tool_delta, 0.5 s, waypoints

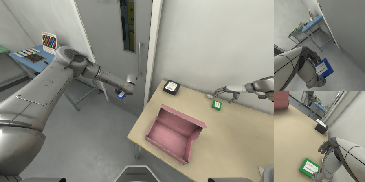R 661 546 452, 0 100 0, -77 0 64, 76, tips 11 5 134, 25 97 135, 6 97 135, -11 98 131. L -132 597 560, 0 100 0, 87 0 -49, 51, tips 13 -17 134, 25 -84 136, 6 -84 135, -11 -84 132. Base. Head 0 45. Camera 640, 0 71 70, 100 0 0

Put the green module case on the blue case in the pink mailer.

R497498545500500500501t500500500i500500500m500500500r500500500 L500500500500500500485t499477496i499511499m500507499r500503499 B500500500
